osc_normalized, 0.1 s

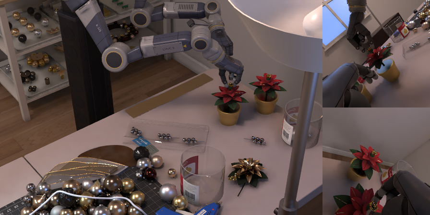R 580 60 169, 1 1 -100, 73 69 1, 5, tips 16 32 124, 16 59 126, 6 45 63, -11 43 56, -22 42 51. L 436 203 124, 28 -25 -93, -69 61 -38, 88, tips 15 5 124, 24 -98 126, 6 -98 126, -10 -40 66, -22 -39 59. Base. Camera 1375 -1289 1234, -51 61 -60, 78 62 -3

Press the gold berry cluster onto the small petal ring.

[-0.001, -0.002, -0.004, 0.000, 0.000, 0.000, 1.00, 0.000, 0.000, 0.000, 0.000, 0.000, 0.000, 0.000, 0.000, 0.000, 0.000, 0.000, 0.000, 0.000, 0.000, 0.000, 0.000, 0.000, 0.000, 0.000, 0.000, 0.000, -0.84, 0.000, 0.000, 0.000, 0.000, 0.000, 0.000, 0.000, 0.000, 0.000, 0.000, 0.000, 0.000, 0.000, 0.000, 0.000, 0.000, 0.000, 0.000]
